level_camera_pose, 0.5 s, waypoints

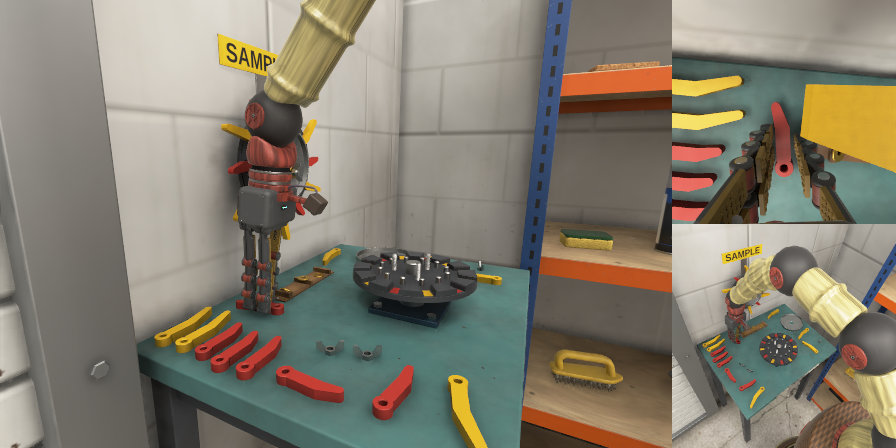R -118 234 549, -10 99 2, 35 1 94, 23. Base. Camera 260, 0 21 98, 100 0 0
R470559387490599502535501594023 B500500500

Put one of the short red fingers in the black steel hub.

R470560387489599503535501594011 B501500501
